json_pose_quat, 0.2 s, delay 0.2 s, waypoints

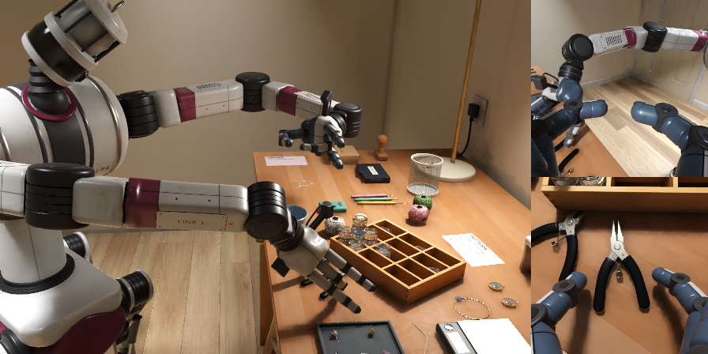R 790 225 27, 10 61 -79, 99 -16 0, 67, tips 0 -44 145, 23 102 129, 0 41 146, -23 103 129. L 629 336 219, 8 -100 0, -100 -8 0, 21, tips 0 20 129, 23 -102 129, 0 -19 131, -23 -103 129. Camera 1234 -459 576, -60 70 -39, 76 66 0
{"right": {"position": [0.790, 0.225, 0.027], "rotation": [0.212, -0.719, -0.613, -0.249], "gripper": 0.067, "thumb": [0.000, -0.044, 0.145], "index": [0.023, 0.102, 0.129], "middle": [0.000, 0.041, 0.146], "ring": [-0.023, 0.103, 0.129]}, "left": {"position": [0.629, 0.336, 0.219], "rotation": [0.479, 0.520, -0.479, 0.521], "gripper": 0.021, "thumb": [0.000, 0.020, 0.129], "index": [0.023, -0.102, 0.129], "middle": [0.000, -0.019, 0.131], "ring": [-0.023, -0.103, 0.129]}}

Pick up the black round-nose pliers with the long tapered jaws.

{"right": {"position": [0.789, 0.217, 0.021], "rotation": [0.203, -0.720, -0.621, -0.234], "gripper": 0.068, "index": [0.023, 0.102, 0.130], "middle": [0.000, 0.042, 0.146], "ring": [-0.023, 0.104, 0.129]}, "left": {"rotation": [0.477, 0.521, -0.480, 0.520], "thumb": [0.000, 0.021, 0.129]}}
